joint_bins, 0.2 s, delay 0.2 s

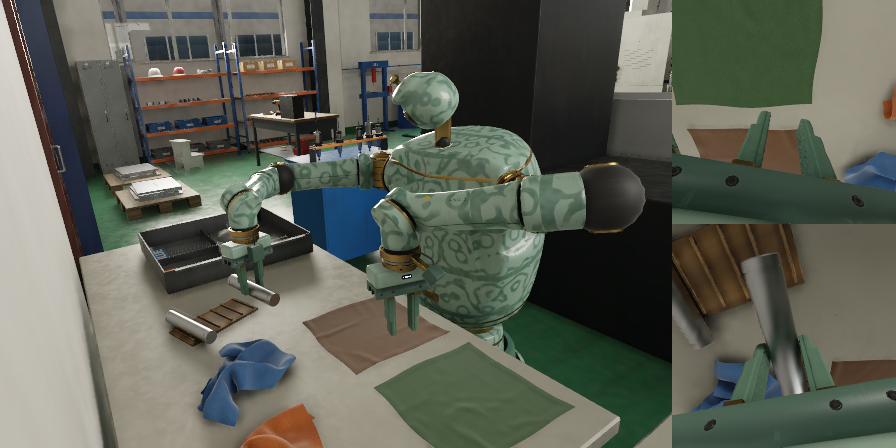R joints 104 31 -88 85 -127 113 93, 584 -160 99, 1 0 -100, -97 -25 0, 32. L joints 135 52 -117 122 134 -95 -12, 444 230 132, -1 0 -100, 97 -25 -1, 30. Torso joints 213. Base. Camera 886 776 570, -48 -82 -32, -85 52 -7

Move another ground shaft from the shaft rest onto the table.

124 119 132 140 124 131 155 51 128 128 128 128 128 128 128 69 128 128 128 128
